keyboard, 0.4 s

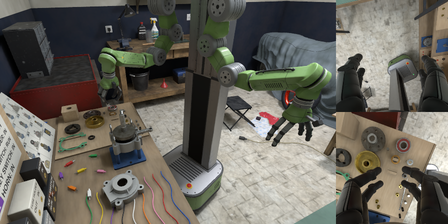R -330 503 967, -17 97 17, 72 0 69, 44, tips 18 -30 146, 18 30 146, -18 30 146, -18 -29 146. L 471 488 594, 0 100 0, -98 0 -20, 126, tips 18 74 147, 18 -74 147, -18 -74 147, -18 74 147. Base. Camera 645, 0 52 85, 100 1 0

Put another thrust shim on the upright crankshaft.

R> a14 f58 w32 k8 e14 l6
